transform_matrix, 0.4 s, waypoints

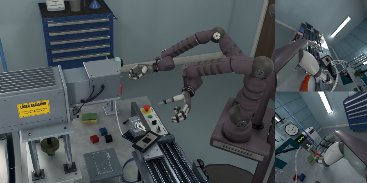R 765 49 1020, 33 87 -38, 94 -35 0, 19, tips 15 25 139, 21 59 140, 4 59 140, -12 60 136, -27 63 121. L 370 471 1178, 59 75 -31, 79 -61 4, 110, tips 15 21 139, 24 -105 140, 6 -104 140, -9 -32 70, -23 -32 63. Camera -16 1635 2103, 35 -75 -56, -90 -44 3
right matrix: 0.131 0.936 0.326 0.765 0.354 -0.352 0.866 0.049 0.926 0.002 -0.378 1.020; gripper: 0.019; thumb: 0.015 0.025 0.139; index: 0.021 0.059 0.140; middle: 0.004 0.059 0.140; ring: -0.012 0.060 0.136; little: -0.027 0.063 0.121
left matrix: 0.160 0.791 0.590 0.370 0.266 -0.611 0.746 0.471 0.951 0.037 -0.308 1.178; gripper: 0.110; thumb: 0.015 0.021 0.139; index: 0.024 -0.105 0.140; middle: 0.006 -0.104 0.140; ring: -0.009 -0.032 0.070; little: -0.023 -0.032 0.063

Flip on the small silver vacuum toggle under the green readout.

right matrix: 0.131 0.936 0.326 0.792 0.355 -0.352 0.866 0.095 0.926 0.002 -0.378 1.011; gripper: 0.020; middle: 0.004 0.060 0.140; ring: -0.013 0.060 0.136
left matrix: 0.161 0.791 0.590 0.370 0.266 -0.611 0.746 0.472 0.951 0.037 -0.308 1.178; gripper: 0.111; thumb: 0.015 0.021 0.138; middle: 0.006 -0.105 0.140
